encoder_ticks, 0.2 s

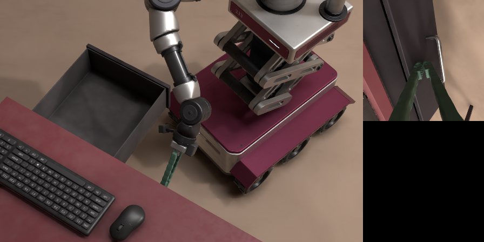R joints 23 90 63 97 36 -48 -4, 697 212 627, 64 22 -74, -70 -24 -67, 0. Torso joints 87. Camera 1134 773 2198, -34 -38 -86, -77 64 2
2306,3072,2761,3152,2462,1498,2002,0,87

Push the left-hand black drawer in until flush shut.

2304,3073,2760,3149,2464,1500,2000,0,87
